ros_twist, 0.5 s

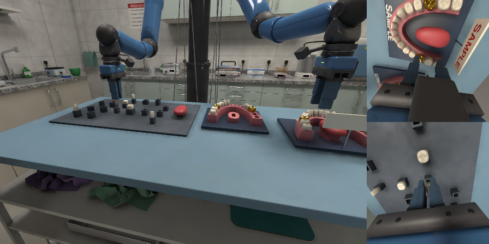R 541 -239 984, 1 0 -100, 100 0 1, 13. L 603 462 1017, 0 0 -100, 100 0 0, 37. Base. Camera 1149 183 1151, -90 -21 -38, -22 97 0

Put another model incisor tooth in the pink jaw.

right_twist: {linear: {x: -0.047, y: 0.210, z: 0.062}, angular: {x: -0.01, y: 0.01, z: 0.09}}
right_gripper: {position: 0.000}
left_twist: {linear: {x: 0.000, y: 0.000, z: 0.000}, angular: {x: 0.00, y: 0.00, z: 0.00}}
left_gripper: {position: 0.038}
cmd_vel: {linear: {x: 0.000, y: 0.000}, angular: {z: 0.000}}
